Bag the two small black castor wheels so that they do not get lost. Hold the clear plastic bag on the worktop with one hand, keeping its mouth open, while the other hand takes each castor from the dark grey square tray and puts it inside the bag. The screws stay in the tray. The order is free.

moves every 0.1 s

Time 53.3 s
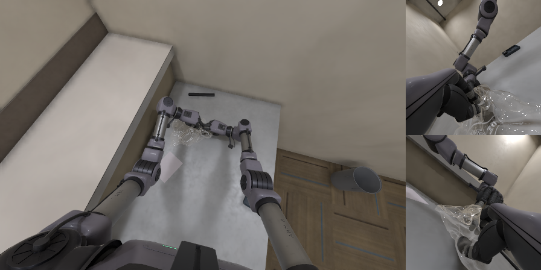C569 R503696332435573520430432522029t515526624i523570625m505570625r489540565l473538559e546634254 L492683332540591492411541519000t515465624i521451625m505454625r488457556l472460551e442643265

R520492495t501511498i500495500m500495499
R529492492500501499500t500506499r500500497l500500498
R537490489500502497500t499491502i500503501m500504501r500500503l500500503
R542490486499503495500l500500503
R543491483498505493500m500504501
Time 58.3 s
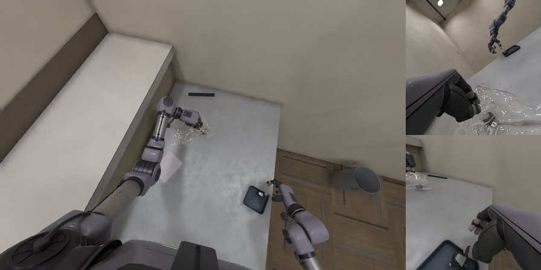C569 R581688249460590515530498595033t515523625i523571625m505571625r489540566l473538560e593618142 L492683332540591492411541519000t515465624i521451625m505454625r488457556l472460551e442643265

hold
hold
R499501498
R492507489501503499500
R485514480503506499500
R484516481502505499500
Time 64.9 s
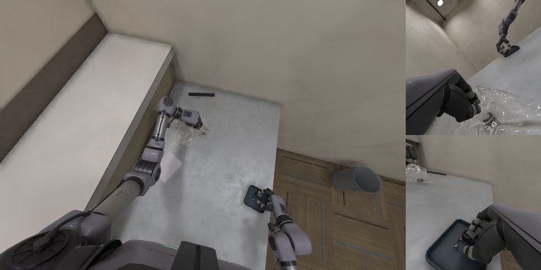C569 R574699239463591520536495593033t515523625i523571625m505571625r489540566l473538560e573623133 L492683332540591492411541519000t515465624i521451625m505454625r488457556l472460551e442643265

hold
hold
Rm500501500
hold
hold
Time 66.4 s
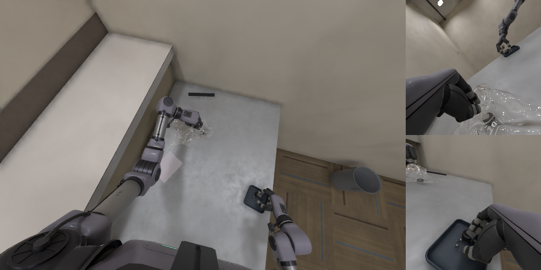C569 R574699239463591520536495593033t515523625i523571625m505571625r489540566l473538560e573623133 L492683332540591492411541519000t515465624i521451625m505454625r488457556l472460551e442643265

hold
Ri500500499
hold
hold
Rm500501501
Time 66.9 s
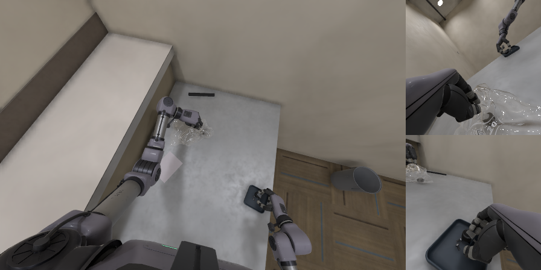C569 R574699239463591519536495593033t515523625i523571625m505571625r489540566l473538560e573623133 L492683332540591492411541519000t515465624i521451625m505454625r488457556l472460551e442643265

R499501499500501501500
R496502498501506501500i500500501
R494502497502510501500
Rm500501500
R499501498500502500500
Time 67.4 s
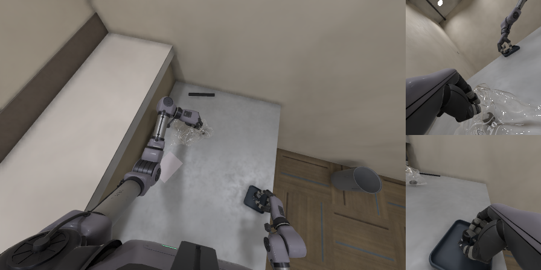C569 R572699238463590525545493589034t515523625i523572626m505572626r489540566l473538560e565624132 L492683332540591492411541519000t515465624i521451625m505454625r488457556l472460551e442643265

Rm500500499
hold
Rm500499500
hold
hold
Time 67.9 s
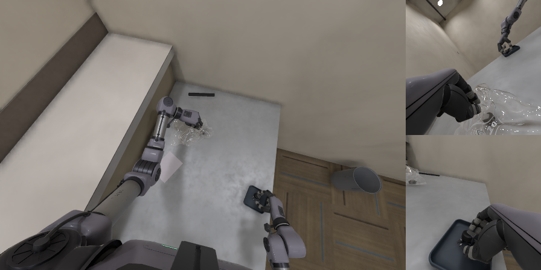C569 R573699238464590525545493589033t515523625i523571626m505571625r489540566l473538560e564624132 L492683332540591492411541519000t515465624i521451625m505454625r488457556l472460551e442643265

hold
R499500501t500501500i500499500m500499500
R498500501t500505500i500496500m500496500
R497500501t500506500i499494500m500495500
R498500501t500506500i499494500m500495500
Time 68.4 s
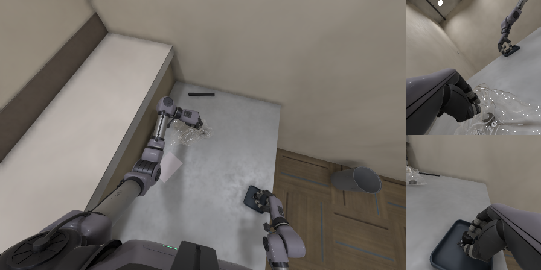C569 R572699238464590525545493589028t515526625i522569626m505568626r489540566l473538560e563625132 L492683332540591492411541519000t515465624i521451625m505454625r488457556l472460551e442643265

Rt500505500i499494500m500495500
Rt501500500i499494500m500495500
Ri500498500m500494500
Rt501504499i500496499m500499499
Rt500512497i500495498m500498498r500500499l500500499
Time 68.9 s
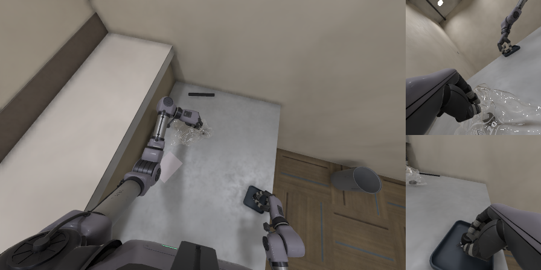C569 R572699239464590525545493589020t515527625i522564626m505561626r489540566l473538560e563625132 L492683332540591492411541519000t515465624i521451625m505454625r488457556l472460551e442643265

Rt501518495i499492497m500496497r500500497l500500497
Rt501515496
Ri499491498r500500497l500500498
Rm500497499r500500497l500500498
Rt502512497r500500497l500500498
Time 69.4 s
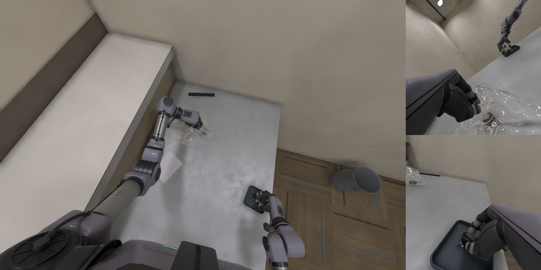C569 R572699238464590525545493589016t514531624i522563626m505561624r489540562l473538556e563625132 L492683332540591492411541519000t515465624i521451625m505454625r488457556l472460551e442643265

R500501500i499490497r500500497l500500498
Rt502515496m500496499r500501497l500501498
Rt503516495i499489496m500495498l500501498
R500497500t503517495i499488496r500501498l500501498
R500492500r500501498l500501498
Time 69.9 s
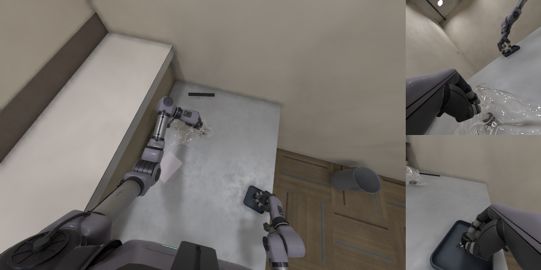C569 R572699238464590525545493589015t514531624i522563626m505560624r488541558l473539553e563625132 L492683332540591492411541519000t515465624i521451625m505454625r488457556l472460551e442643265

R500484503
R500477507r500501499l500501499
R497479515502495499500t502512496i499491497m500498499r500501499l500501499
R494488525504488498500
R492494531505484498500
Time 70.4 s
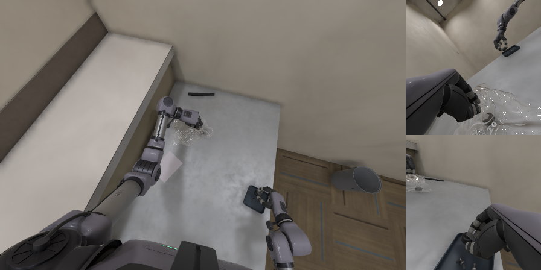C569 R570690245463590524537490592016t514531624i522563626m505560624r488543556l472540551e568625134 L492683332540591492411541519000t515465624i521451625m505454625r488457556l472460551e442643265

R491494533505483498500m500497499
R492495531505483498500t503514496i499490497m500496499
R492496531505483498500t503516496i499489497
R492495532505483498500t503517495i499488496m500495498
R491495532505483498500
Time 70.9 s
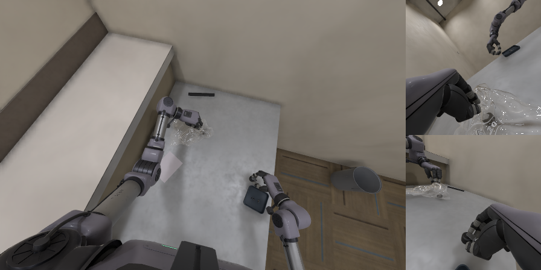C569 R565687262460589521506480598015t514532624i522563626m505560625r488543556l472540551e575636149 L492683332540591492411541519000t515465624i521451625m505454625r488457556l472460551e442643265

R491495531505483497500
R492495531505483497500
R492496531505483498500
R492496532505483498500
R490496532505483498500
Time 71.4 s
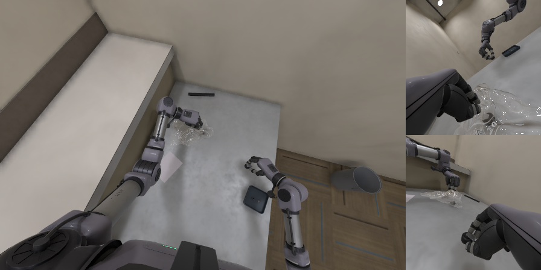C569 R561686277459590516476472593015t514531624i522563626m505560625r488543556l472540551e576647170 L492683332540591492411541519000t515465624i521451625m505454625r488457556l472460551e442643265

R489498531506484498500
R487501530508485499500
R484503529510486499500
R483505528511486500500
R483506529511486500500
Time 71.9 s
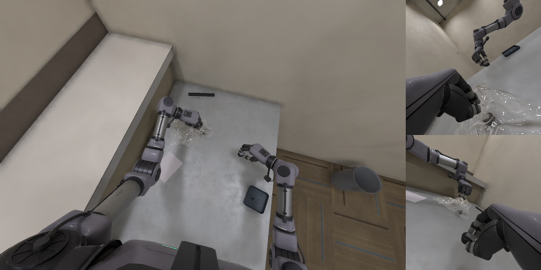C569 R552686296456588518448458574015t514531624i522563626m505560625r488543556l472540551e569653192 L492683332540591492411541519000t515465624i521451625m505454625r488457556l472460551e442643265

R484505529511486500500
R483505528511486500500
R483505528511487499500
R483506529511487499500
R480506530510486500500
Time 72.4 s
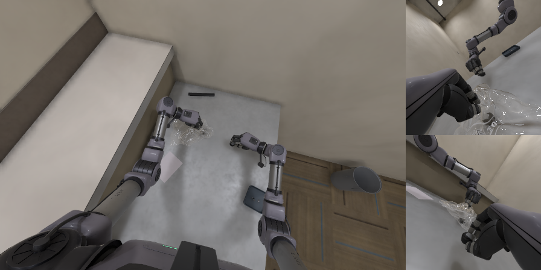C569 R543689312451584524431446548015t514531624i522563626m505560625r488543556l472540551e563652215 L492683332540591492411541519000t515465624i521451625m505454625r488457556l472460551e442643265

R477506531509487502500
R472507532507488503500
R466509532504489504500
R473507523502492504500t504517495
R487503510
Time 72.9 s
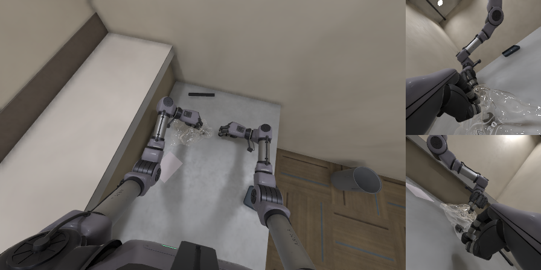C569 R527693328440577521427436525015t514531624i522563626m505560625r488543556l472540551e557642243 L492683332540591492411541519000t515465624i521451625m505454625r488457556l472460551e442643264

hold
hold
hold
hold
hold
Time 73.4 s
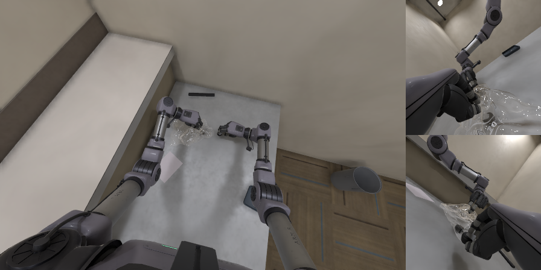C569 R526693328440577521427437525015t515531624i522563626m505560624r488543556l472540551e557641243 L492683332540591492411541519000t515465624i521451625m505454625r488457556l472460551e442643265

hold
Ri499487496m500496499
hold
R493501502
R482503503500501502500
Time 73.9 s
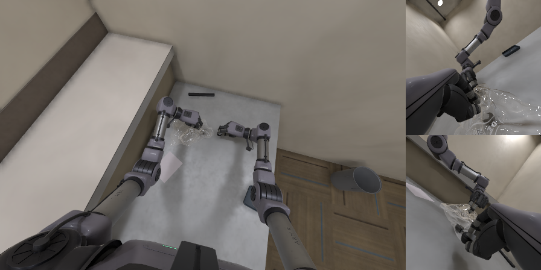C569 R526694328440577521427437525015t515532624i522563626m505560625r488543556l472540551e556641243 L492683332540591492411541519000t515465624i521451625m505454625r488457556l472460551e442643265

R474504505501501503500
R473505505501501503500
R478505504
R483505503501500501500
R486504503501500501500
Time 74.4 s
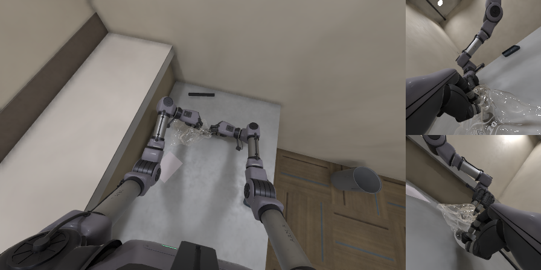C569 R513696331437574523430433525015t515532624i522563626m505560625r488543556l472540551e550639247 L492683332540591492411541519000t515465624i521451625m505454625r488457556l472460551e442643265

R488505503500500501500t502518494i499488496m500493497
R487504503500500501500
R486501503
R485501503
R485501503
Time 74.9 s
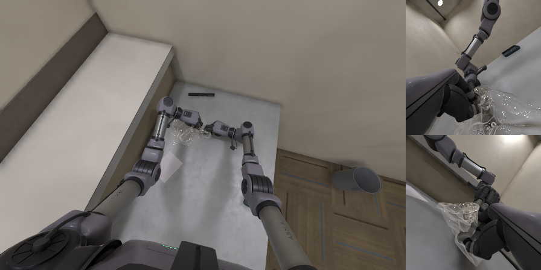C569 R506698332436573523431432525015t514532624i522563626m505560625r488543556l472540551e547636251 L492683332540591492411541519000t515465624i521451625m505454625r488457556l472460551e442643265

R489500503
hold
hold
hold
R500500500
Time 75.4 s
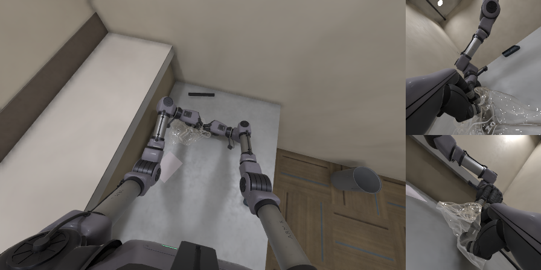C569 R502698333436573523431432525015t514532624i522563626m505560625r488543556l472540551e546635252 L492683332540591492411541519000t515465624i521451625m505454625r488457556l472460551e442643265

hold
hold
hold
hold
hold
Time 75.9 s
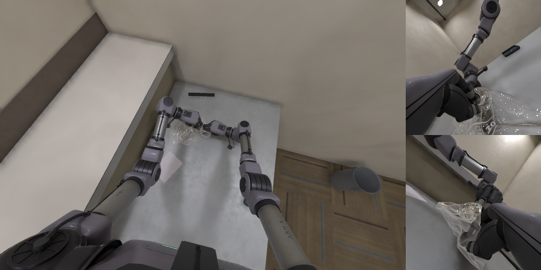C569 R502698333436573523431432525015t514532624i522563626m505560625r488543556l472540551e546635252 L492683332540591492411541519000t515465624i521451625m505454625r488457556l472460551e442643265

hold
hold
hold
hold
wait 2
Rt502517495i499489497m500494497
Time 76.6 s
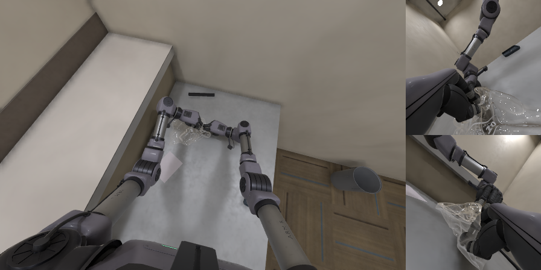C569 R502698333436573523431432525015t514532624i522563626m505560625r488543556l472540551e546635252 L492683332540591492411541519000t515465624i521451625m505454625r488457556l472460551e442643265

Rt502510497i500494498m500499498r500499503l500499503
R500499500t501499499i500502499m500506500r500499506l501497505
Rt501492500i501506499m500510500r500498509l500499505
Rt501491500i501506499m500509501r500498507l500498506
Rl500499504
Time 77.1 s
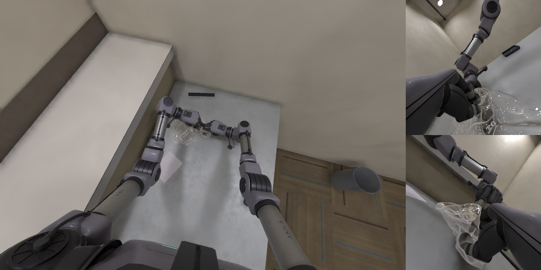C569 R502698333436573523431432525025t515527624i522567625m505567625r489541563l473538556e546636252 L492683332540591492411541519000t515465624i521451625m505454625r488457556l472460551e442643265

Rt500498500i500502500r500500502
hold
hold
R499499500t500502500i500501500m500499500
R500497500t500506499i500499500m500497499r500500498l500500499
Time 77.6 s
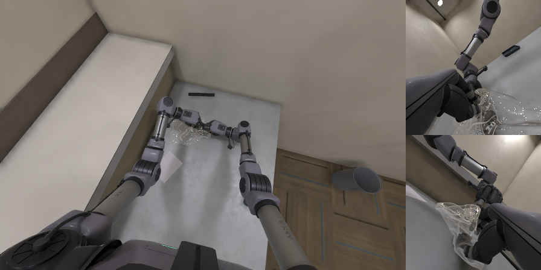C569 R502698333436573523431432525032t515524624i523570625m505570625r489540566l473537559e546636251 L492683332540591492411541519000t515465624i521451625m505454625r488457556l472460551e442643265

R504494499t501510498i500497499m500495498r500500497l500500497
R511492497i500496500m500496499r500500497
R521492494t500504500i500498500r500500497l500500497
R531492492500501499500t499492502i500502501m500504502r500500499l500500499
R538491491499502497500r500500503l500500504
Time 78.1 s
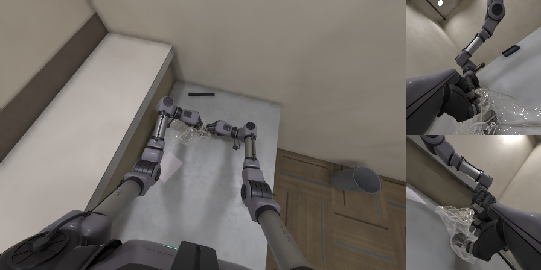C569 R511693331437574523430433525021t515531623i522568625m505567624r489540562l473537555e548641244 L492683332540591492411541519000t515465624i521451625m505454625r488457556l472460551e442643265

R543490489498502495500l500500504
R546489490497503494500m500501500
R548489491497504493500
R548490491497506493500t500499500
R540492492497506495500
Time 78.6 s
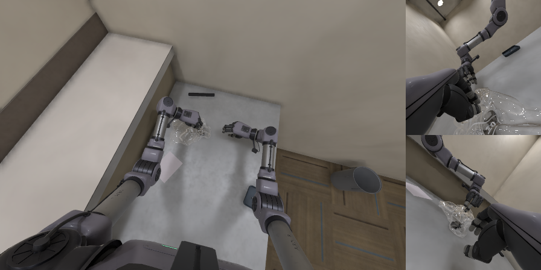C569 R537688325448582524425443534030t515524624i523570625m505570625r489540566l473537559e560647233 L492683332540591492411541519000t515465624i521451625m505454625r488457556l472460551e442643265

R522495496498503497500
hold
hold
R499500500
hold
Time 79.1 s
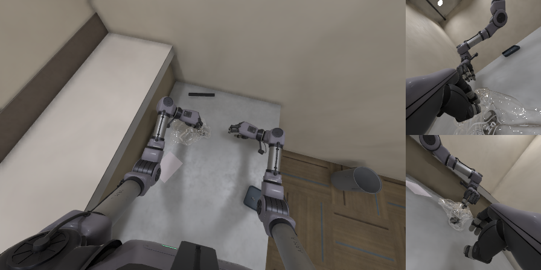C569 R543687324451584524425446537031t515524624i523570625m505570625r489540566l473537559e563647231 L492683332540591492411541519000t515465624i521451625m505454625r488457556l472460551e442643265

hold
hold
hold
hold
L502489501500498501500
L505479502500497502500
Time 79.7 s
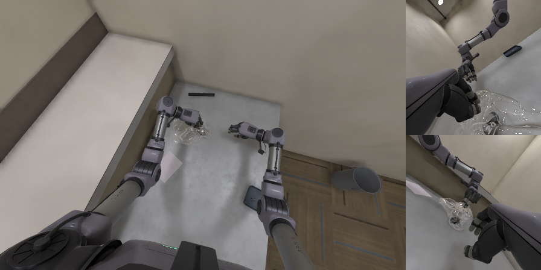C569 R543687324451584524425446537031t515524624i523570625m505570625r489540566l473537559e563647231 L492680332539592493410540517000t515465624i521451625m505454625r488457556l472460551e443643264

L506476502500497503500
L506476502500497503500
L505476502501497502500
L504476502500497502500
L504476503500495502500
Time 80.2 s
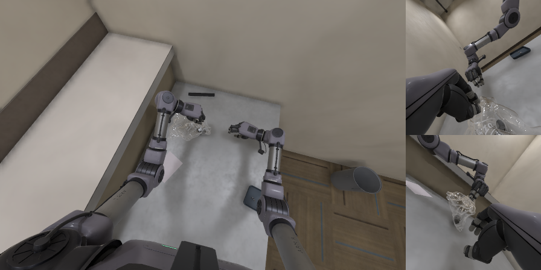C569 R543687324451584524425446537031t515524624i523570625m505570625r489540566l473537559e563647231 L495668333535593495407536513000t515465624i521451625m505454625r488457556l472460551e446643263

R500500500 L504475504500493502500
L503476503500493502500
L502478503500493502500
L501486502
hold
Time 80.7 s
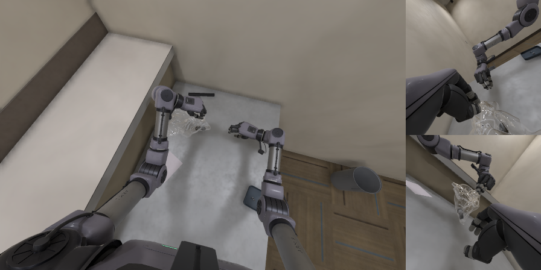C569 R543687324451584524425446537031t515524624i523570625m505570625r489540566l473537559e563647231 L496656335532595499405532502000t515465624i521451625m505454625r488457556l472460551e449643263

L500500500500500500500
hold
hold
hold
hold
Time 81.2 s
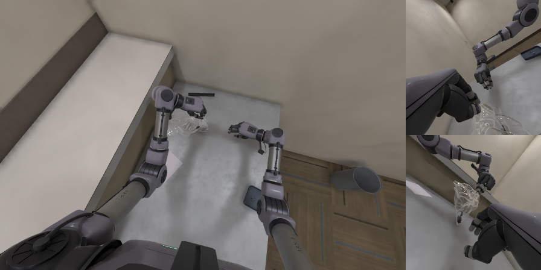C569 R543687324451584524425446537031t515524624i523570625m505570625r489540566l473537559e563647231 L496656335532595499405532502000t515465624i521451625m505454625r488457556l472460551e449643263

hold
hold
hold
hold
hold
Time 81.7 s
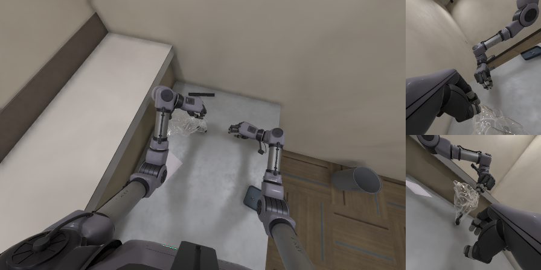C569 R543687324451584524425446537031t515524624i523570625m505570625r489540566l473537559e563647231 L496656335532595499405532502000t515465624i521451625m505454625r488457556l472460551e449643263

hold
hold
hold
hold
hold
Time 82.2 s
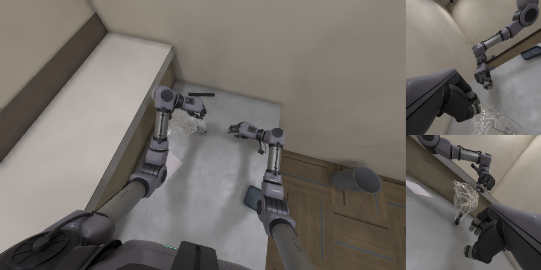C569 R543687324451584524425446537031t515524624i523570625m505570625r489540566l473537559e563647231 L496656335532595499405532502000t515465624i521451625m505454625r488457556l472460551e449643263

hold
hold
hold
hold
hold
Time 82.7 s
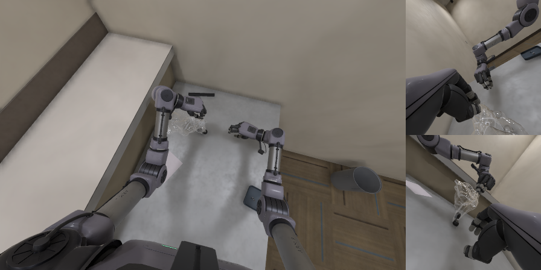C569 R543687324451584524425446537031t515524624i523570625m505570625r489540566l473537559e563647231 L496656335532595499405532502000t515465624i521451625m505454625r488457556l472460551e449643263

hold
L500501500
L499506500500501501500
L497512500
L496515501500502501500
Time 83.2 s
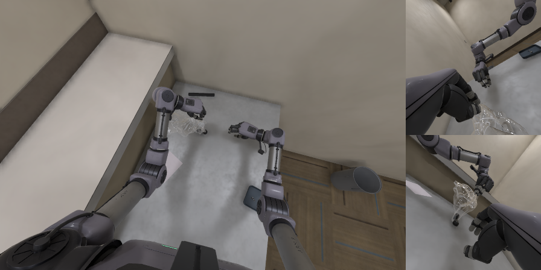C569 R543687324451584524425446537031t515524624i523570625m505570625r489540566l473537559e563647231 L495660335531595499405532503000t515465624i521451625m505454625r488457556l472460551e448643263

L496515501501503502500
L496514501501502502500
L496514501500502502500
L494515501500503502500
L494514501
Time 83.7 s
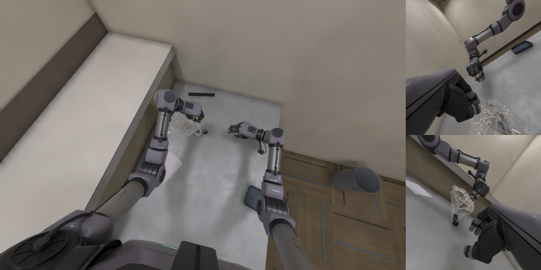C569 R543687324451584524425446537031t515524624i523570625m505570625r489540566l473537559e563647231 L492668336528596498404528508000t515465624i521451625m505454625r488457556l472460551e447643264

L494514501500502502500
L494515501500503502500
L495513501501502501500
L495514501501502501500
L495515500500502501500
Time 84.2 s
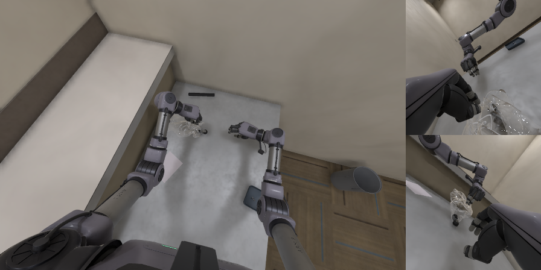C569 R543687324451584524425446537031t515524624i523570625m505570625r489540566l473537559e563647231 L489676336526597497404526512000t515465624i521451625m505454625r488457556l472460551e446643264

L495514501500502501500
L495514501500502501500
L495514500500501501500
L497509500
hold
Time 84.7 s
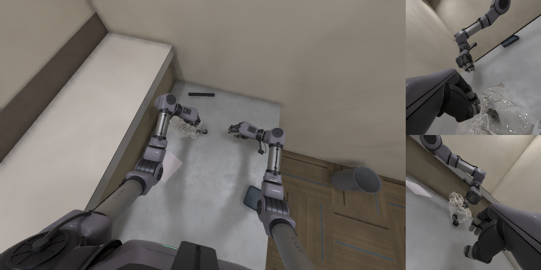C569 R543687324451584524425446537031t515524624i523570625m505570625r489540566l473537559e563647231 L487683336524597496404525514000t515464624i521451625m505454625r488457556l472460551e445642265

hold
hold
hold
hold
hold
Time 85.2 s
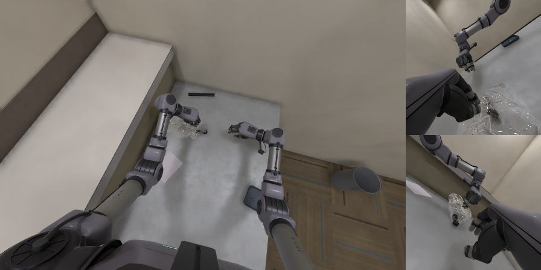C569 R543687324451584524425446537031t515524624i523570625m505570625r489540566l473537559e563647231 L487682336524597496404525514000t515464624i521451625m505454625r488457556l472460551e445642265

hold
hold
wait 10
Ri500501500
Rt515506500i501511501m500505501r500499502
Rt539524493i503535497m500526504r500499516l500500506
